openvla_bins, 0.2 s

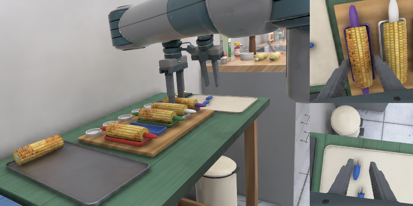R 250 -86 1227, 25 86 44, 80 7 -60, 37. L 84 -7 1069, 10 96 25, -56 27 -78, 57. Base. Camera 321, -10 -96 -25

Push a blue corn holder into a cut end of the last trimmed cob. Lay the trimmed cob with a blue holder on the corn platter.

122 138 125 128 128 128 68 122 109 120 127 125 127 114 128 128 128
